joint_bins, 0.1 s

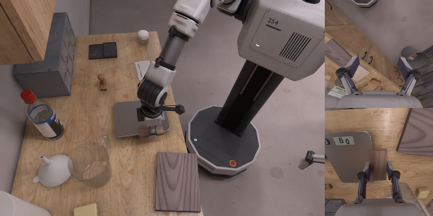R joints 124 -3 82 1 -42 46, 634 -230 85, -1 -1 -100, 71 71 -1, 39. L joints 149 0 96 0 -53 0, 564 248 255, 0 0 -100, 0 100 0, 96. Torso joints 730. Camera 940 -10 764, -49 -29 -82, -58 82 5

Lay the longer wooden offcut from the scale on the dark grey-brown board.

124 120 117 133 122 132 79 128 128 128 128 128 128 255 128
